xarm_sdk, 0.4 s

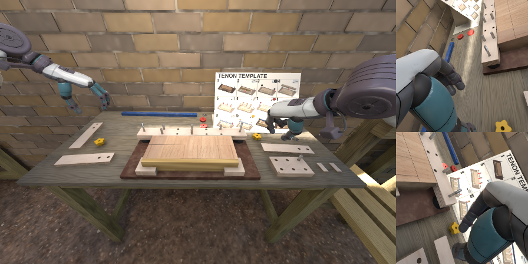R 680 -215 138, 29 -21 -93, 72 69 7, 11, tips 22 36 153, 23 80 155, 9 54 93. L 691 529 175, 1 0 -100, -57 82 0, 68, tips 21 -14 153, 29 -102 155, 6 -102 155. Camera 264 13 424, 79 12 -60, 15 -99 0
right.set_servo_cartesian([679.9, -214.6, 137.7, 175.5, 20.6, 131.9])
right.set_gripper_position(77)
right.move_thumb(21.5, 35.9, 153.0)
right.move_index(23.2, 79.9, 154.9)
right.move_middle(8.7, 54.1, 92.9)
left.set_servo_cartesian([690.6, 529.4, 175.1, -180.0, 0.4, -145.1])
left.set_gripper_position(487)
left.move_thumb(21.4, -13.7, 153.0)
left.move_index(29.5, -102.3, 155.0)
left.move_middle(5.8, -102.2, 154.6)

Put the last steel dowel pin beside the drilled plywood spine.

right.set_servo_cartesian([673.0, -295.9, 112.5, 175.7, 20.5, 131.8])
right.set_gripper_position(75)
right.move_thumb(21.4, 35.2, 153.0)
right.move_index(23.1, 79.6, 154.8)
right.move_middle(8.6, 54.1, 93.1)
left.set_servo_cartesian([690.3, 529.3, 174.9, -180.1, 0.4, -145.1])
left.set_gripper_position(485)
left.move_thumb(21.5, -13.1, 153.1)
left.move_middle(5.9, -102.4, 154.7)
